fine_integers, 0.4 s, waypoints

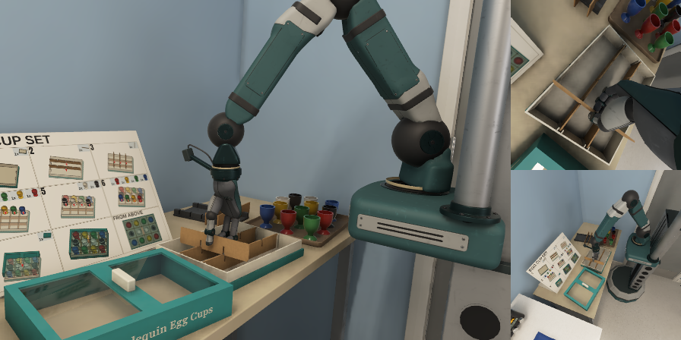R 406 258 60, 5 57 -82, -14 -81 -57, 0, tips 18 50 120, 22 61 106, 5 64 109. Base. Camera -95 908 354, 52 -84 -16, -84 -53 6
40645,25813,6029,-25227,1996,-102,0,1773,5039,11981,2194,6050,10582,536,6432,10943,0,0,0

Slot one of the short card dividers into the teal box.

40333,25929,4412,-24837,1764,-734,0,2015,6256,11326,2178,5783,10557,529,6326,10909,11,1,-4
